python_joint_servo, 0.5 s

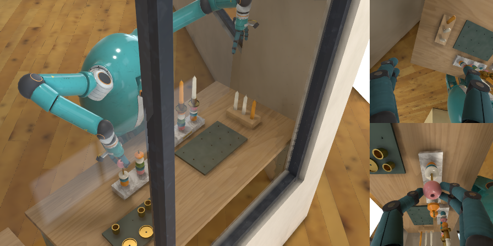R joints 63 132 -78 135 119 -51 -155, 233 -408 182, 7 24 -97, -96 29 0, 29, tips 0 -23 146, 12 24 147, -12 22 146. L joints 94 81 -52 89 -76 115 -55, 445 367 394, 0 0 -100, 0 -100 0, 126, tips 0 75 145, 12 -74 147, -12 -74 147. Torso joints 478. Base. Camera 963 -1331 1432, -32 67 -67, 90 44 1
right.servo_j([1.094, 2.299, -1.354, 2.358, 2.072, -0.896, -2.699])
right.gripper.move(0.029)
right.move_thumb(0.000, -0.023, 0.146)
right.move_index(0.012, 0.024, 0.147)
right.move_middle(-0.012, 0.022, 0.146)
left.servo_j([1.643, 1.416, -0.901, 1.554, -1.330, 2.012, -0.967])
left.gripper.move(0.126)
left.move_thumb(0.000, 0.075, 0.145)
left.move_index(0.012, -0.074, 0.147)
left.move_middle(-0.012, -0.074, 0.147)
torso.move(0.478)
base.move(0.000, 0.000, 0.000)

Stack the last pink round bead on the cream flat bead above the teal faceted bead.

right.servo_j([1.084, 2.286, -1.363, 2.357, 2.056, -0.879, -2.694])
right.gripper.move(0.014)
right.move_thumb(0.000, -0.014, 0.143)
right.move_index(0.012, 0.016, 0.144)
right.move_middle(-0.012, 0.017, 0.145)
